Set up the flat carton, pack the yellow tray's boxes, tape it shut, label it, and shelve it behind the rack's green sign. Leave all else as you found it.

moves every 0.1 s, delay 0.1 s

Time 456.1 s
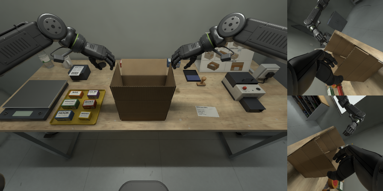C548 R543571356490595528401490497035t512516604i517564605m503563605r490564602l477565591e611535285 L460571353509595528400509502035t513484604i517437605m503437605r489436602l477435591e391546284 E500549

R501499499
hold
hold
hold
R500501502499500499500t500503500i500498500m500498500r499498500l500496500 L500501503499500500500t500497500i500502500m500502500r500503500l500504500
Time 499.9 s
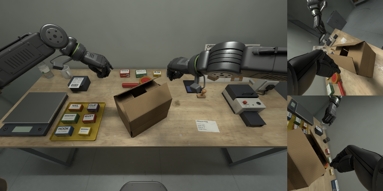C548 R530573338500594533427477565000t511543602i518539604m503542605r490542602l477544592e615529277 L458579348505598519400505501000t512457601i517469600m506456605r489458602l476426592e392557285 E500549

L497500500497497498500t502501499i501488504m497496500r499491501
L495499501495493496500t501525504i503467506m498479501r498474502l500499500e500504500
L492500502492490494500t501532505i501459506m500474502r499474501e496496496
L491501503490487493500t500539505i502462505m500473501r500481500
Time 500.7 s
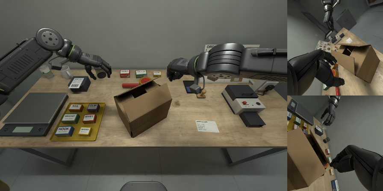C548 R530574338500594533427477565000t511543602i518539604m503542605r490542602l477544592e616530277 L454580350515599506403515479053t512493604i518428605m503427605r489429603l476425592e390561283 E500549

L493506504489485491500
L494508503489485491500
L494509502489485491500
L495511501489485492500
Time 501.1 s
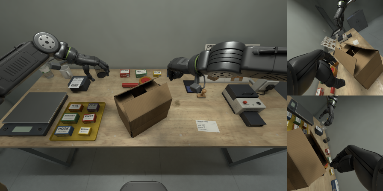C548 R530573338500594533427477565000t511543602i518539604m503542605r490542602l477544592e615529277 L452582351525597496411521460055t513494604i517427606m503427605r489426603l476425592e388561280 E500549

L495511500489485492500
L496512500489485492500
L495512500489485491500
L495514500489485491500
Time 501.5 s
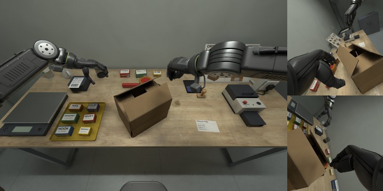C548 R530573338500594533427477565000t511543602i518539604m503542605r490542602l477544592e616529277 L451586352535593489421523443055t513494604i517427606m503427605r489426603l476425592e387563277 E500549

L496514500489485491500
L496515500489485491500
L496516500489485491500
L497517500489485491500
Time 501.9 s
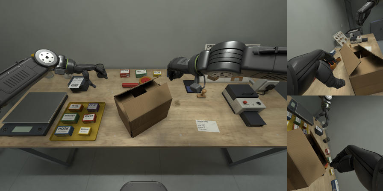C548 R530573338500594533427477565000t511543602i518539604m503542605r490542602l477544592e616529277 L449590352547587484435522428055t513494604i517427606m503427605r489426603l476425592e385566274 E500549

L497518500489485492500
L498518499489485492500
L498519499489485491500
L499520499489485491500
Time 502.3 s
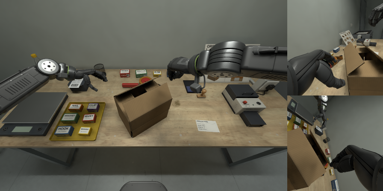C548 R530573338500594533427477565000t511543602i518539604m503542605r490542602l477544592e616529277 L449596352558580482450517415055t513494604i517427606m503427605r489426603l476425592e384568271 E500549

L498521499489485491500
L498522499489485492500
L498522499489485492500
L499522498489485492500
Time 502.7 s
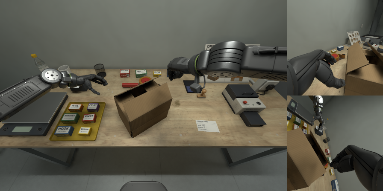C548 R530573338500594533427477565000t511543602i518539604m503542605r490542602l477544592e616529277 L448603352569571483467510406055t513494604i517427606m503427605r489426603l476425592e383570268 E500549

L499523497489485491500
L500527497491488493500
L503535497494492495500
L508541496
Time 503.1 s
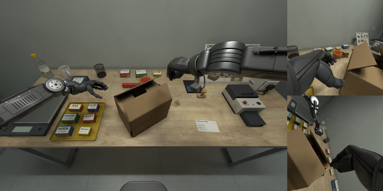C548 R530573339500594533427477565000t511543602i518539604m503542605r490542602l477544592e616529277 L448611352577562487482501402055t513494604i517427606m503427605r489426603l476425592e383573267 E500549

L513544495
L517539495
L519528495
L521516496
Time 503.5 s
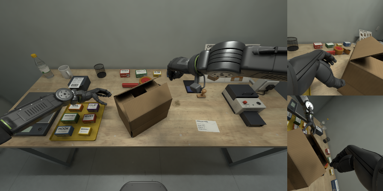C548 R530573339500594533427477565000t511543602i518539604m503542605r490542602l477544592e616529277 L452625351578561487484500401055t513494604i517427606m503427605r489426603l476425592e386580267 E500549

L523509496
L526504495
L529501494
L531500494e506495513
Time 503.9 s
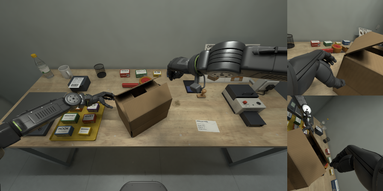C548 R530573339500594533427477565000t511543602i518539604m503542605r490542602l477544592e616529277 L460628350578561488484500401055t513494604i517427606m503427605r489426603l476425592e388581270 E500549

L532499494
L533499493
L536500492
L539500491i501501500
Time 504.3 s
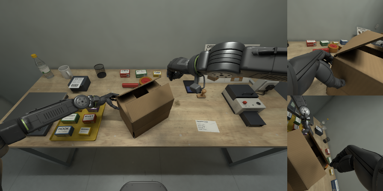C548 R530573339500594533427477565000t511543602i518539604m503542605r490542602l477544592e615529277 L470629348578561488485500401055t513495604i517427605m503427605r489426603l476425592e390579275 E500549

L543500490e514493524
L544499490
L543500491
L539499493
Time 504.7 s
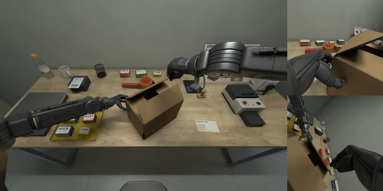C548 R530573338500594533427477565000t511543602i518539604m503542605r490542602l477544592e615529277 L484629346578561487484500401055t513495604i518427605m503427605r489426603l476425592e394579281 E500549

L536499494
L531498495
L525498496
L515498497
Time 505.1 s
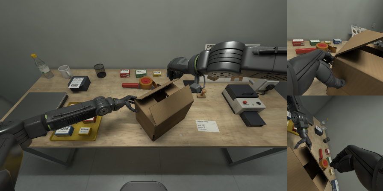C548 R530573338500594533427477565000t511543602i518539604m503542605r490542602l477544592e615529277 L496629344578561487484500401055t513495604i518427605m503427605r489426603l476425592e400587282 E500549

L502496499
L488493502
L474488505
L467484505502501501500
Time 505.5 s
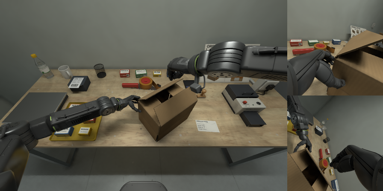C548 R530573338500594533427477565000t511543602i518539604m503542605r490542602l477544592e615529277 L496627344578561488485500401055t513495604i518427605m503427605r489426603l476425592e399585282 E500549

L467481504505502504500
L471480502509504507500
L476481499512506510500
L478481498514507512500
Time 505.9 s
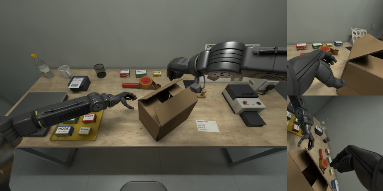C548 R530573338500594533427477565000t511543602i518539604m503542605r490542602l477544592e616529277 L486622346575566490482505402055t513494604i518427605m503427605r489426603l476425592e393577280 E500549

L478481497514507512500
L478480497515508512500
L479480497515508512500
L481480496515508512500
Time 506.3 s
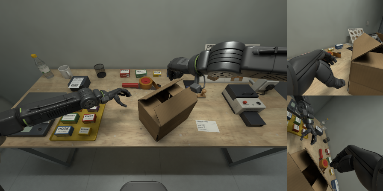C548 R530573338500594533427477565000t511543602i518539604m503542605r490542602l477544592e615529277 L478616346564577496472518406055t513494604i518427605m503427605r489426603l476425592e388570277 E500549

L482479496515507512500
L483479495515507512500
L484479495514507512500
L485479495514508512500
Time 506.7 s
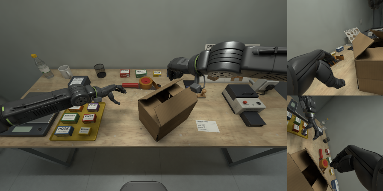C548 R530573338500594533427477565000t511543602i518539604m503542605r490542602l477544592e615529277 L471609345553585505461529412055t513494604i518427605m503427605r489426603l476425592e384565273 E500549

L487480494514508513500
L488480493515508513500
L490478493515507512500
L491477492515507512500
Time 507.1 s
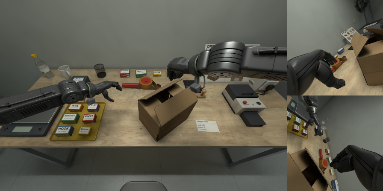C548 R530573339500594533427477565000t511543602i518539604m503542605r490542602l477544592e615529277 L466603344541590515449536422055t513494604i518427605m503427605r489426603l476425592e381561269 E500549

L492476491515507512500
L494478491514507511500
L496482492511506509500
L498487493508504507500
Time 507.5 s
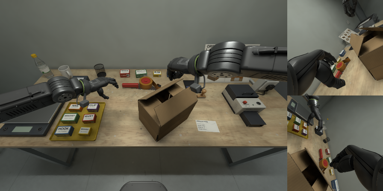C548 R530573339500594533427477565000t511543602i518539604m503542605r490542602l477544592e615529277 L463596342530591528438541433055t513494604i518427605m503427605r489426603l476425592e379558265 E500549

hold
L500496497
hold
hold
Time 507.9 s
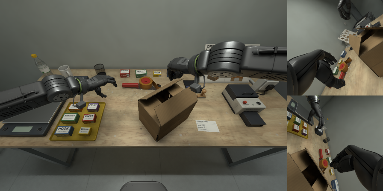C548 R530573339500594533427477565000t511543602i518539604m503542605r490542602l477544592e615529277 L463593341527591532435541437055t513494604i518427605m503427605r489426603l476425592e379557264 E500549

hold
B502502500
B507509500
B515519500
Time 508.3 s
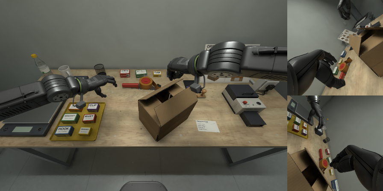C548 R530573339500594533427477565000t511543602i518539604m503542605r490542602l477544592e614529278 L462593342527591532435541437055t513494604i518427605m503427605r489426603l476425592e377557265 E500549

B524529499
B531538499
B537544499
B540548500
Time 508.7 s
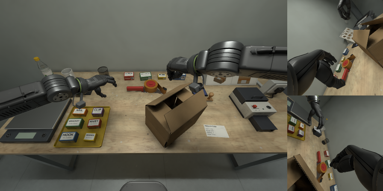C548 R530573339500594533427477565000t511543602i518539604m503542605r490542602l477544592e614529278 L462593342527591532435541436055t513494604i518427605m503427605r489426603l476425592e378557265 E500549

B541549500
B539548499
B536544499
B531538499
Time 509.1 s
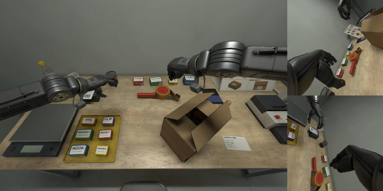C548 R531573338500594533427477565000t511543602i518539604m503542605r490542602l477544592e616529276 L463593341527591532435541436055t513494604i518427605m503427605r489426603l476425592e379557264 E500549

B524530500
B516520500
B508509500
hold
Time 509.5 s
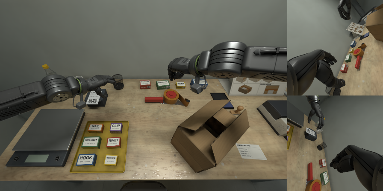C548 R531573338500594533427478565000t511543602i518539604m503542605r490542602l477544592e618529275 L464593340527591531435542436055t513494604i518427605m503427605r489426603l476425592e381557263 E500549

hold
hold
hold
hold
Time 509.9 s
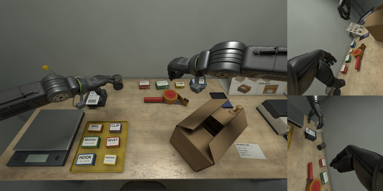C548 R530573339500594533427477565000t511543602i518539604m503542605r490542602l477544592e615529278 L462593341527591532435541437055t513494604i518427605m503427605r489426603l476425592e378557265 E500549

hold
hold
hold
R500504504499503500500i498486493
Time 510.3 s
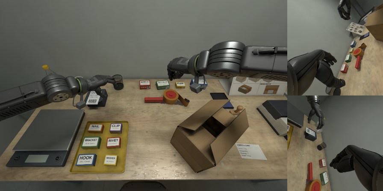C548 R530573338500594533427477565000t511543602i518539604m503542605r490542602l477544592e616529277 L463593341527591532435541436055t513494604i518427605m503427605r489426603l476425592e379557264 E500549

R497510513498507501500t504511493i499495497m500499498r499507501l498506502
R494518523496511501500t501485503i501517503m500516502r499516502l497516503
R494522529495515501500t501467503i501530501m500525501r500525501l499524501
R495527531494517501500t502466504i500531501m499528501r500524499l501520499
